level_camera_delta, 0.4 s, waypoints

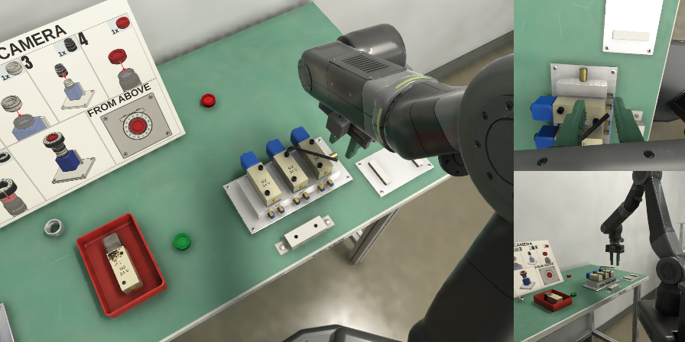R 154 655 408, 1 100 0, 63 -1 -78, 31. Base. Camera 1594, -1 88 47, 100 1 0

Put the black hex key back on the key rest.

R480483493490433478495 B500500500
